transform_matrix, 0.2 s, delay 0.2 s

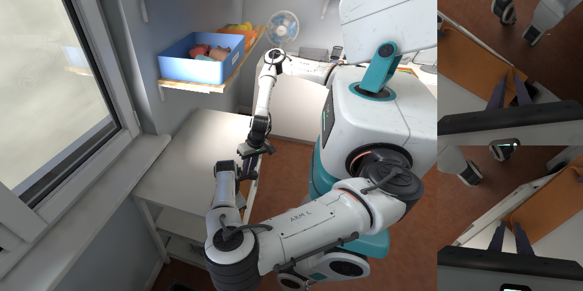R 364 -66 817, 10 4 -99, 69 71 10, 25. L 363 154 817, -9 -9 -99, -72 70 0, 24. Base. Camera 254 578 1545, 27 -70 -66, -94 -34 -2
right matrix: -0.713 0.694 0.095 0.364 0.700 0.713 0.041 -0.066 -0.039 0.096 -0.995 0.817; gripper: 0.025
left matrix: -0.693 -0.716 -0.086 0.363 -0.711 0.698 -0.088 0.154 0.123 0.000 -0.992 0.817; gripper: 0.024
base: 0.000 0.000 0.000

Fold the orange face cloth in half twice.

right matrix: -0.680 0.726 0.103 0.359 0.732 0.680 0.039 -0.074 -0.041 0.102 -0.994 0.847; gripper: 0.037
left matrix: -0.663 -0.744 -0.080 0.357 -0.739 0.668 -0.092 0.161 0.122 -0.002 -0.993 0.848; gripper: 0.034
